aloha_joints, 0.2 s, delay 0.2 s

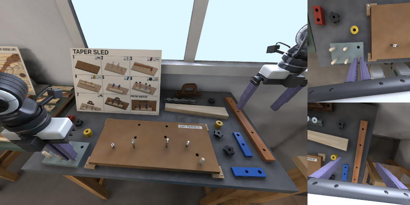R joints 121 57 -120 82 -73 88 -159, 502 -403 112, 0 0 -100, 0 -100 0, 128. L joints 126 73 -124 137 97 -84 63, 309 284 52, 0 0 -100, 5 -100 0, 9. Torso joints 324. Base. Camera 153 3 439, 74 3 -67, 3 -100 0
[2.197, 1.273, -2.157, 2.384, 1.702, -1.458, 1.104, 0.07, 2.104, 0.989, -2.101, 1.429, -1.279, 1.541, -2.782, 1.00, 0.324, 0.000, 0.000, 0.000]

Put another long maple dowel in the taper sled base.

[2.238, 1.273, -2.110, 2.372, 1.773, -1.513, 1.095, 0.00, 2.104, 0.989, -2.101, 1.429, -1.279, 1.541, -2.782, 1.00, 0.324, 0.000, 0.000, 0.000]
